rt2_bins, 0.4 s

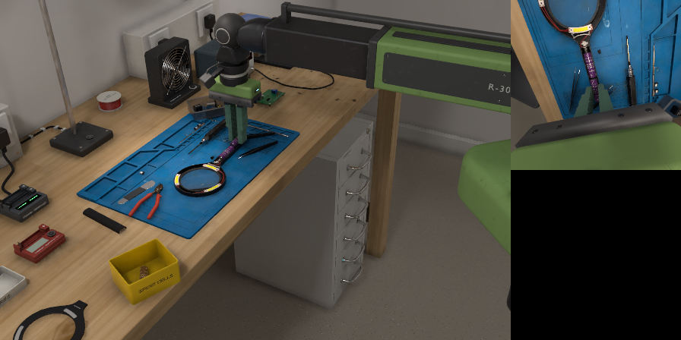R 536 528 29, 0 0 -100, 68 74 0, 13. Camera -670 744 748, 81 -17 -55, -23 -97 -4

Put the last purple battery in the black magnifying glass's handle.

0 128 128 127 128 128 128 189
